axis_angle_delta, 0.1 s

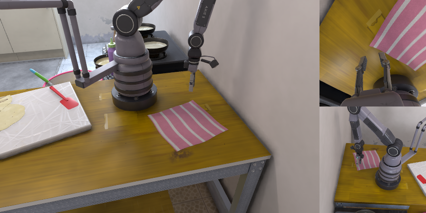R 228 107 81, 0 0 -100, 29 -96 0, 31. Camera 557 -656 549, -44 69 -57, 84 54 -1

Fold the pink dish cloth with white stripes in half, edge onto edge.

position: 0.1 0.2 -1.1; rotation: 0.54 -0.84 0.00 0.5
